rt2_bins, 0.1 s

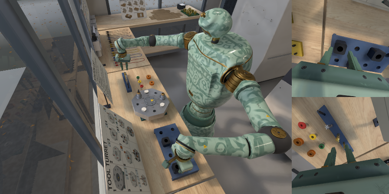R 579 -362 938, 0 0 -100, 94 -35 0, 29. L 478 447 902, 0 0 -100, -1 -100 0, 48. Base. Camera 674 628 1621, -18 -66 -73, -96 29 -3

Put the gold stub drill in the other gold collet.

0 129 123 120 128 128 128 188 128 128 128 128 128 128 144 128 128 128
